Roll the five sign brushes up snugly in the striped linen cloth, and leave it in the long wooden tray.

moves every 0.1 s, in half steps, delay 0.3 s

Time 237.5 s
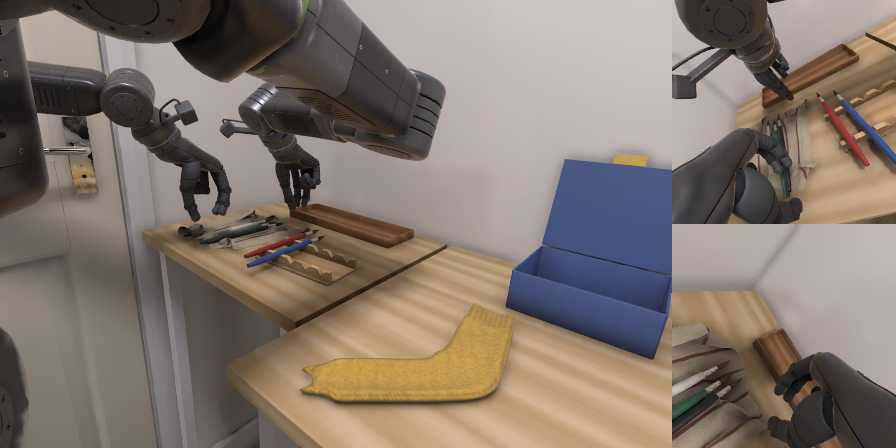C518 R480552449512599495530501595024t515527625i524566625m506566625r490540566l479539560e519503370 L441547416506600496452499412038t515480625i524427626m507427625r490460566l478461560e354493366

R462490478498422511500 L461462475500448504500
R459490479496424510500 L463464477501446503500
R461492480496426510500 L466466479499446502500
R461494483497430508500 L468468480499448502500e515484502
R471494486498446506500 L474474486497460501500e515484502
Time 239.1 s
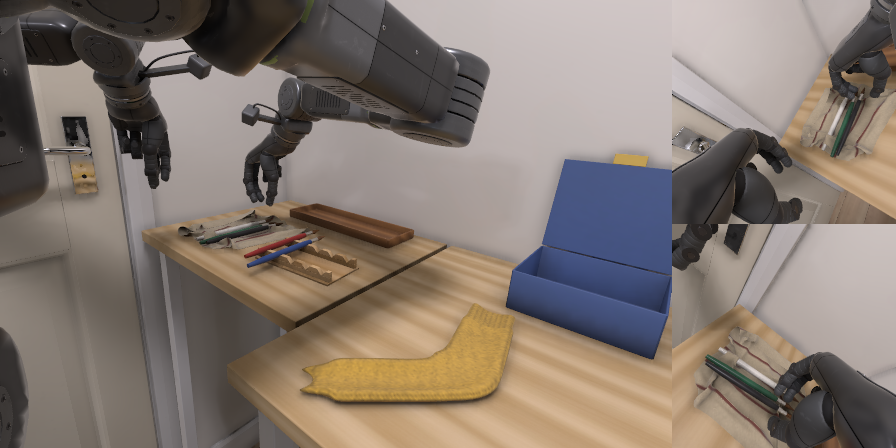C518 R464548441500600500427500568024t515527625i524566625m506566625r490540566l479539560e529498363 L426531405500600501526501403038t515480625i524427626m507427625r490460566l478461560e354482367

R476538497501498498500
R481534497
R488528497
R493522496
R497518498
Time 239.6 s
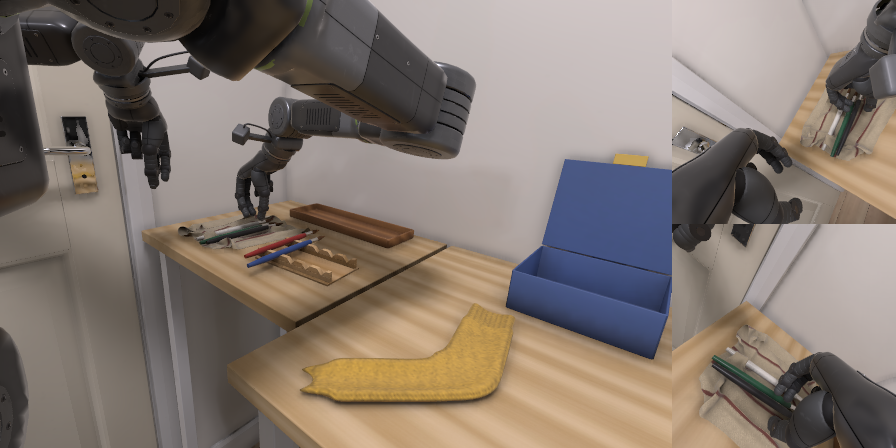C518 R459557440500600500426500567024t515527625i524566625m506566625r490540566l479539560e526502365 L426531405499600500526501403038t515480625i524427626m507427625r490460566l478461560e354482367

R498512499
R499508497
R500502496
R503500492
R505496492
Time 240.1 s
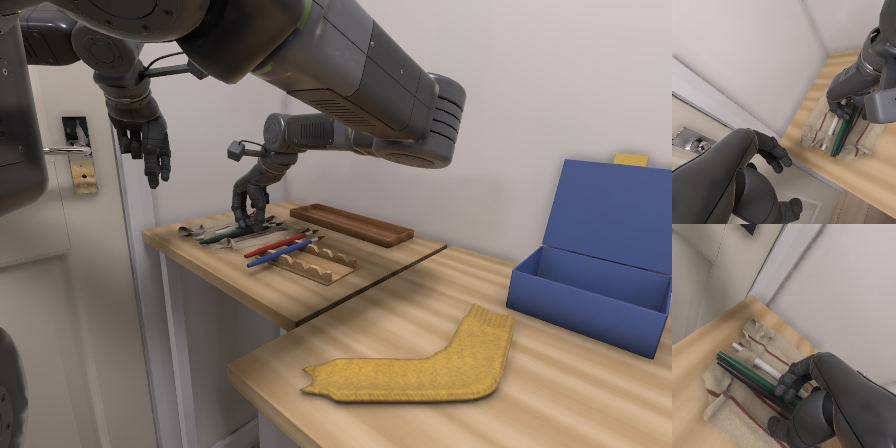C518 R457563440500600500426500567024t515527625i524566625m506566625r490540566l479539560e524505365 L426531405499600500526501403038t515480625i524427626m507427625r490460566l478461560e354482367

R506496490
R508496491
R507496488
R509498489
R507498488
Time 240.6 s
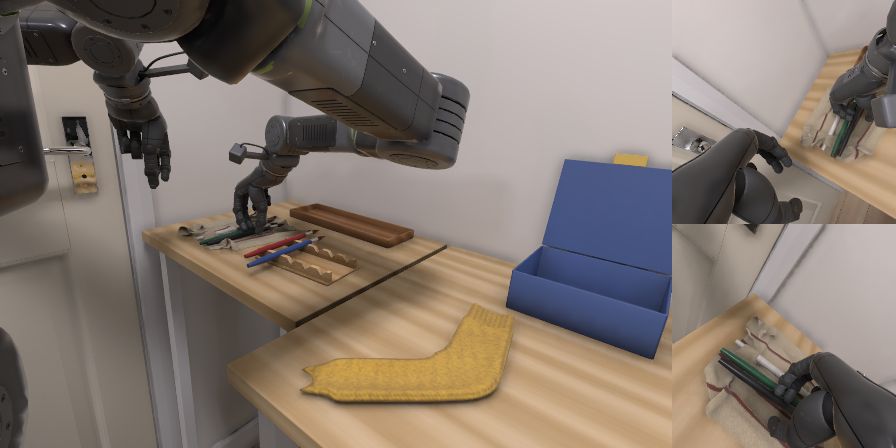C518 R458563439501600500426500567024t515527625i524566625m506566625r490540566l479539560e525505364 L426531405499600500526501403038t515480625i524427626m507427625r490460566l478461560e354482367

R509500489
R506500490
R506500490
R506500490m500501500
hold
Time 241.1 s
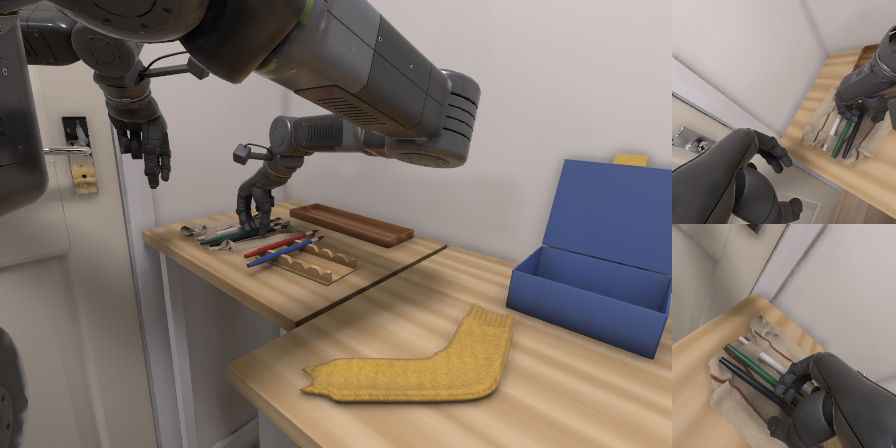C518 R461563437500600500426500567024t515527625i524566625m506566625r490540566l479539560e527504362 L426531405499600500526501403038t515480625i524427626m507427625r490460566l478461560e354482367

R503498495
R500492496
R499486497
R494478501m500499500
R489474507
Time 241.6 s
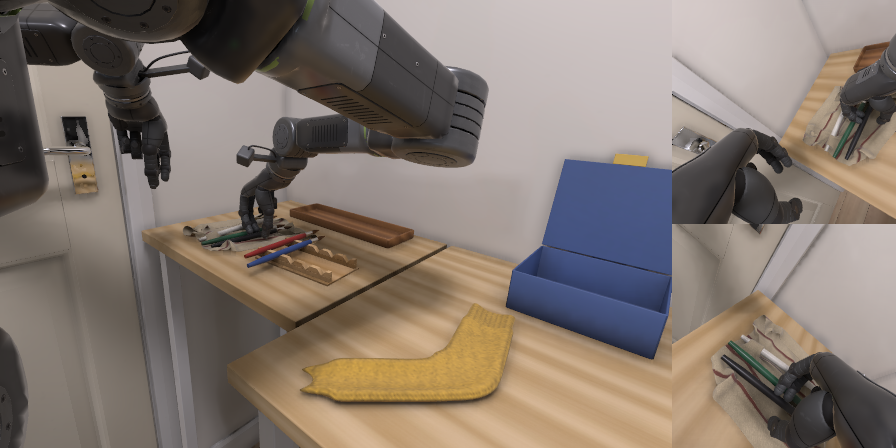C518 R462564435500600500426500567025t515527625i524566625m506567625r490540566l479539560e529503361 L426531405499600500526501403038t515480625i524427626m507427625r490460566l478461560e354482367

R483474513
R478478517
R479482515
R485486512
Re495494508
